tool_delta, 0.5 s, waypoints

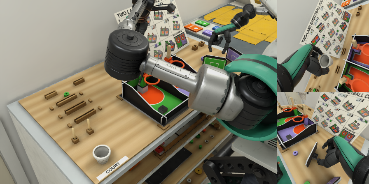R 377 614 1101, -15 89 -43, -94 0 33, 27, tips 15 17 124, 15 76 125, 7 44 74, -10 40 66, -21 39 60. L 0 486 956, -11 99 -2, 11 -1 -99, 33, tips 15 -14 124, 15 -80 125, 6 -44 65, -10 -41 57, -22 -41 52. Base. Camera 707, 0 62 78, 100 0 0

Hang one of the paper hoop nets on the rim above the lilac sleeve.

R500500500500500500501t500499500i500500500m500500500r500500500l500500500 L563535482507500565485t501493499i501507499m500500500r500500500l500500501 B500500500
